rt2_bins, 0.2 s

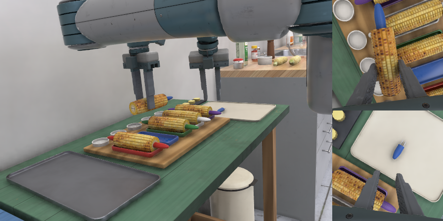R 511 -293 85, 10 -23 -97, -93 -38 0, 34. L 641 -77 103, 0 0 -100, -98 21 1, 44. Base. Camera 23 654 321, 57 -78 -25, -82 -57 -10

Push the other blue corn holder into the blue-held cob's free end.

0 129 99 113 128 128 86 187 126 128 128 128 127 210 187 128 128 128
